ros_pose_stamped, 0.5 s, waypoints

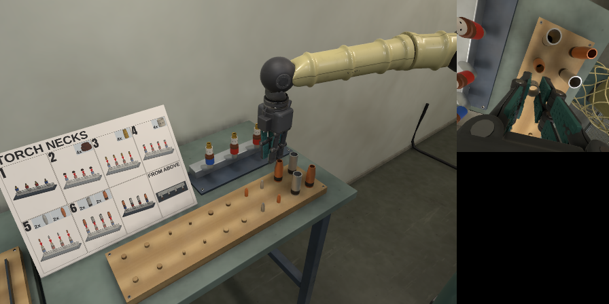R 700 -7 114, 0 0 -100, -98 -20 0, 17. Camera 108 443 643, 72 -38 -58, -48 -88 -2
pose: {position: {x: 0.6996, y: -0.0070, z: 0.1141}, orientation: {x: -0.774, y: 0.633, z: 0.001, w: 0.001}}
gripper: {position: 0.0166}

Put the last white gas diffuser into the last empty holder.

pose: {position: {x: 0.7667, y: -0.0657, z: 0.1639}, orientation: {x: -0.919, y: 0.394, z: 0.000, w: -0.001}}
gripper: {position: 0.0098}
